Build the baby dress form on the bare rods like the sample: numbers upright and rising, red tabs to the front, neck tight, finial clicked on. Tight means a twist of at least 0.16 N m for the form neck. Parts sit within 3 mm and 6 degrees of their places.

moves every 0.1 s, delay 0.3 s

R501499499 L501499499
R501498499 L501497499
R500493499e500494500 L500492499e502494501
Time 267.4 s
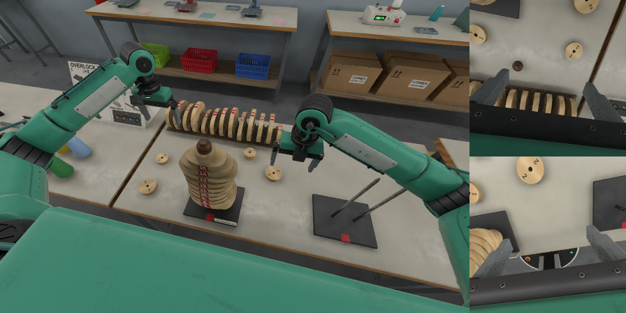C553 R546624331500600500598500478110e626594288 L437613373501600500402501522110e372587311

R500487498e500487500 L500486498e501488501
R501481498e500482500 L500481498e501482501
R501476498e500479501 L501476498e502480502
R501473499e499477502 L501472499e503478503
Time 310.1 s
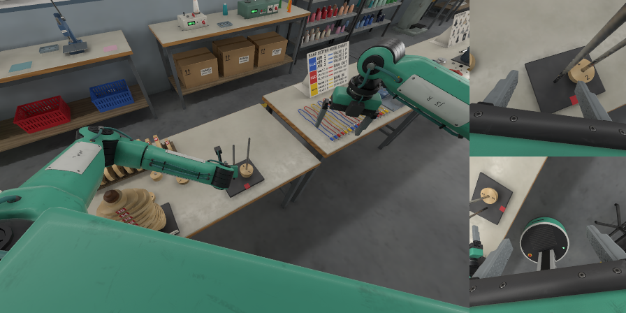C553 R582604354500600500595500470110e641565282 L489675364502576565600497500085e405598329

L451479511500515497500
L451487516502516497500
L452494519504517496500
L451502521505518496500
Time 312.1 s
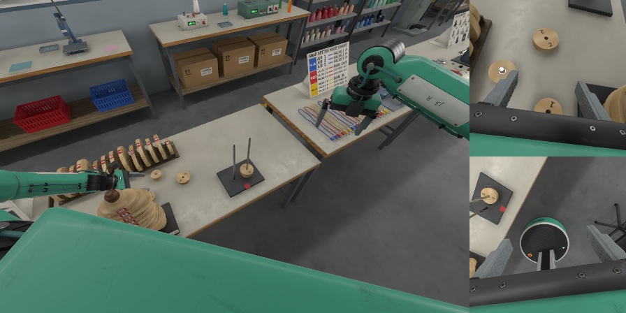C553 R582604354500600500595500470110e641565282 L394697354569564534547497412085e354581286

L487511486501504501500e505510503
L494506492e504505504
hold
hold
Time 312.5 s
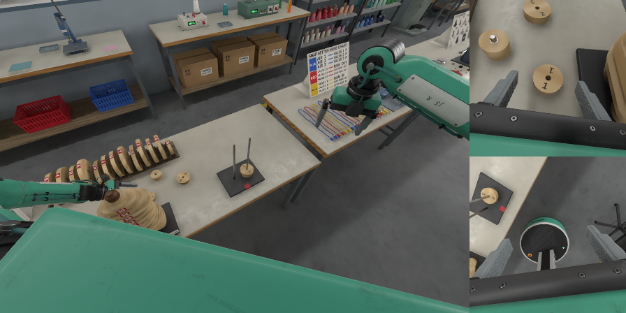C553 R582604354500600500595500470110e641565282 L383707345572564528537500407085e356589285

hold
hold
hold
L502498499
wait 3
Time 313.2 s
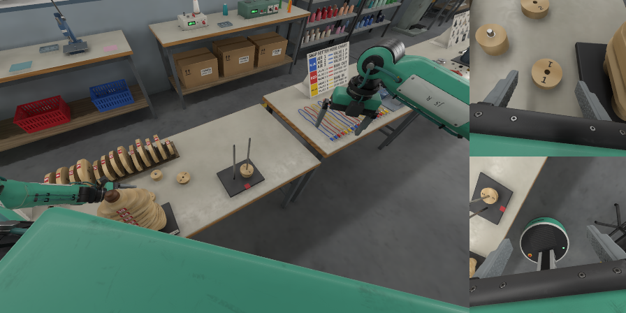C553 R582604354500600500595500470110e641565282 L382708344571564528536500407085e357590286

L505504501
L510510503
L515516504
L516518505
L515519505
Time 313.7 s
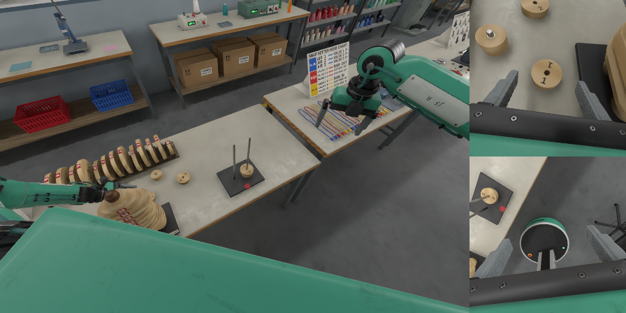C553 R582604354500600500595500470110e641565282 L383708345571564528536500407085e357590287

L513517504500500500500
L511514502
L509511502
L505506501
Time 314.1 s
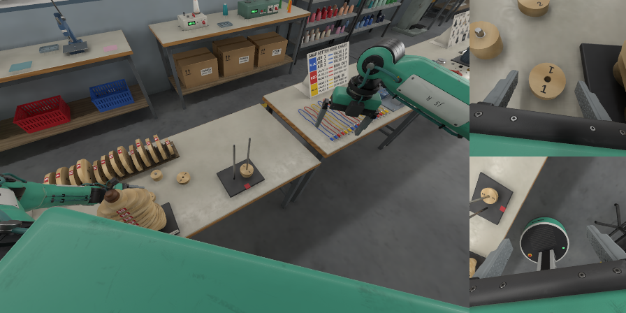C553 R582604354500600500595500470110e641565282 L389716347571564528536500407085e362598289

hold
hold
hold
L500499499500500500460
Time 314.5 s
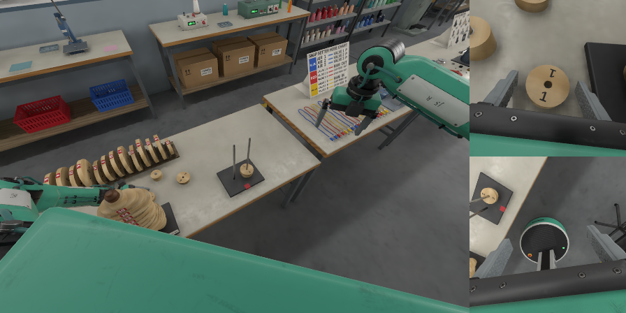C553 R582604354500600500595500470110e641565282 L393721348572564528536500407085e366603291

L500499499500500500460
L501499499500500500460
L501498499500500500460
L501498499500500500490
L501498499500500500490
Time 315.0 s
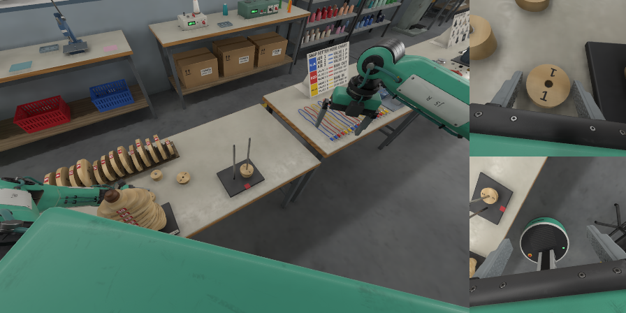C553 R582604354500600500595500470110e641565282 L393721348572564528536500407062e366603291

L501494499501500500490
L500485499
L502474501500500500500
L505466504499499500500
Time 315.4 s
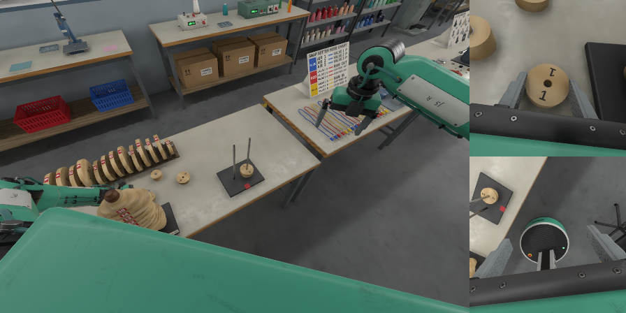C553 R582604354500600500595500470110e641565282 L393721348572564527536499407059e366603291

L511462508498498499500e486467502
L516459514498497498500
L521458520497496498500
L524458523497495498500
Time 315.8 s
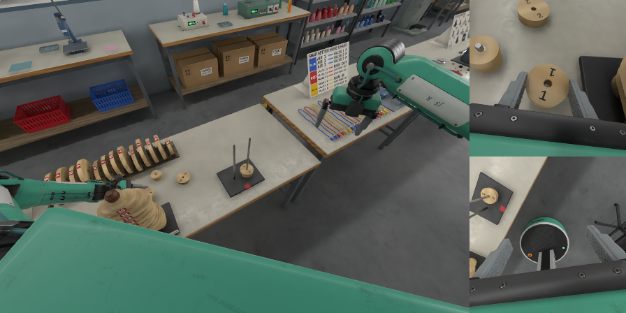C553 R582604354500600500595500470110e641565282 L394710350571564528537499407059e360594289

L528458525497494498500
L530458526497493497500
L531460525497493497500
L535460524497494498500
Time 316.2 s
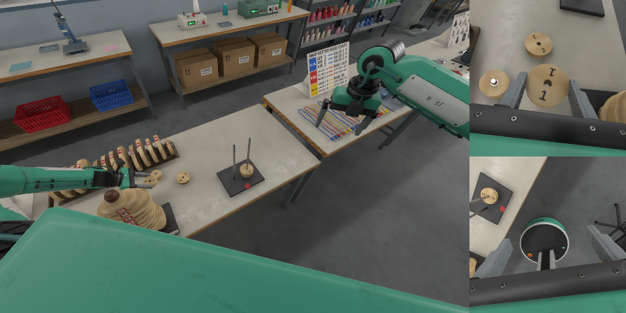C553 R582604354500600500595500470110e641565282 L403693359571564530543494410059e355581289

L537462523498494498500
L539465522499494498500e505487514
L542469519499494499500
L546471518499494499500
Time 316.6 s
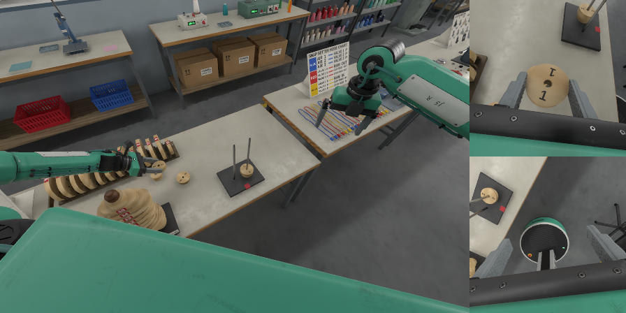C553 R582604354500600500595500470110e641565282 L417676370570563534551489415059e354574290

L550478514500494500500
L553484510502495500500
L555487504503495501500
L554490499503494502500
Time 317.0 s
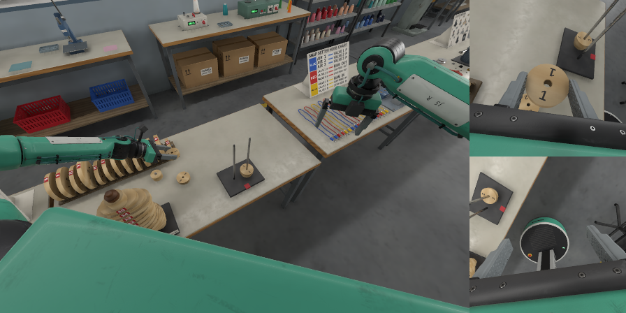C553 R582604354500600500595500470110e641565282 L435664378568562539559486420059e356569296

L555488494503493502500
L552485488503491502500e526490531
L549481483502490503500e526488529
L545478479502489503500e527491527
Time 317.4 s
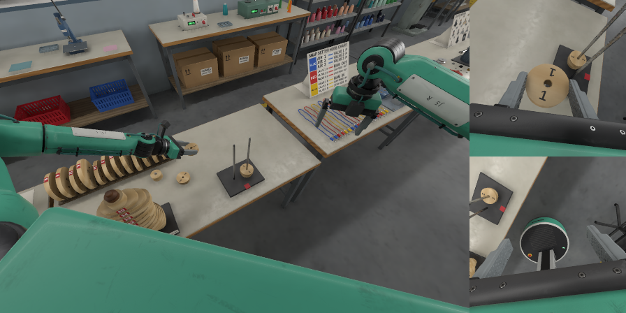C553 R582604354500600500595500470110e641565282 L457659380563562547565490425059e364566308

L542475476502488503500e526500523
L539473473501487503500e526505521
L534473473501487503500e529504522
L528475475501488502500e531501522
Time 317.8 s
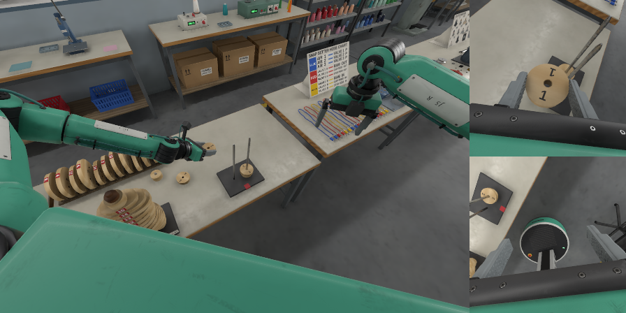C553 R582604354500600500595500470110e641565282 L477651372553563557576495435059e374562319

L521480479501491502500e529499519
L515485484501493501500
L509490490500496501500
hold
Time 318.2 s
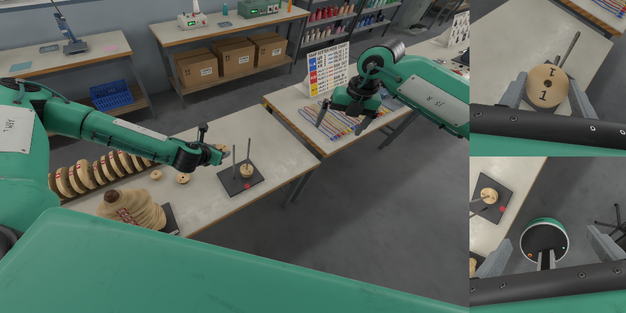C553 R582604354500600500595500470110e641564282 L490641362539564566587498450059e384563328

hold
hold
hold
hold
